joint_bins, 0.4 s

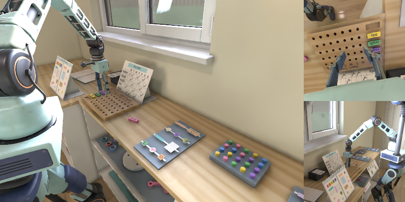R joints -71 51 -13 86 15 44 31, 289 508 852, 0 2 -100, -37 93 1, 69. Torso joints 380. Base. Camera 204 -481 1281, 33 82 -48, 92 -38 -2

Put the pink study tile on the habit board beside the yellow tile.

158 104 135 178 122 101 84 127 128 128 128 128
